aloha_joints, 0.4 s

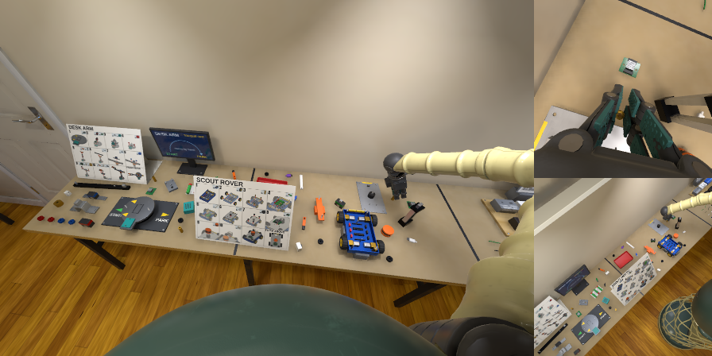R joints 95 66 43 81 72 64 -50, 646 -766 851, -11 -46 -88, -97 24 0, 13. Torso joints 824. Base. Camera 130 -16 1671, 66 -12 -74, -18 -98 0
[1.662, 1.157, 0.754, 1.417, 1.254, 1.123, -0.865, 0.11, 0.824, 0.000, 0.000, 0.000]

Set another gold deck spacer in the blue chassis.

[1.783, 1.234, 0.752, 1.690, 1.095, 1.211, -0.915, 0.00, 0.825, 0.000, 0.000, 0.000]
